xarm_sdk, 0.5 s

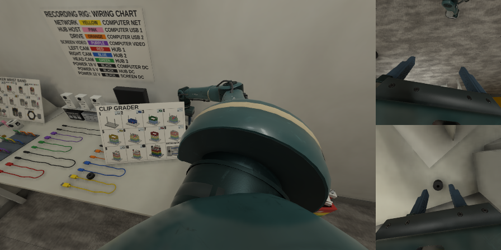R 376 -646 57, 0 0 -100, 99 11 0, 50. L 131 459 227, 0 0 -100, -100 0 0, 110. Base. Head -63 40. Camera 68 -76 577, 35 -68 -64, -89 -45 0
right.set_servo_cartesian([376.4, -645.5, 57.5, 180.0, 0.1, 96.6])
right.set_gripper_position(390)
left.set_servo_cartesian([131.4, 459.0, 227.2, -179.9, 0.0, -90.3])
left.set_gripper_position(850)
base.move(0.0, 0.0, 0.0)
head.move(-63.2, 40.0)

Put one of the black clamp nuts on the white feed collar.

right.set_servo_cartesian([375.0, -648.2, 27.7, 180.0, 0.1, 96.6])
head.move(-63.1, 40.0)
